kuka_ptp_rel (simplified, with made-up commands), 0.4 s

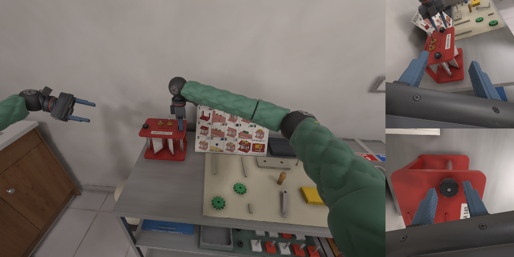R joints 75 31 -74 90 77 -98 149, 856 -95 1073, 0 -1 -100, -100 5 0, 42. L joints 75 56 -75 82 152 -73 62, 854 301 1197, -11 -95 -31, -79 27 -55, 65. Torso joints 790. Base. Camera 154 -14 1565, 79 -16 -59, -20 -98 0

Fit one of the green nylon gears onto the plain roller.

R: PTP_REL {A1 2.10, A2 4.85, A3 0.93, A4 9.59, A5 3.89, A6 -2.32, A7 -16.24}
R: GRIP(81.4)
L: PTP_REL {A1 0.07, A2 0.02, A3 0.00, A4 0.09, A5 -0.02, A6 0.04, A7 0.10}
SET_torso({t1 -0.8})
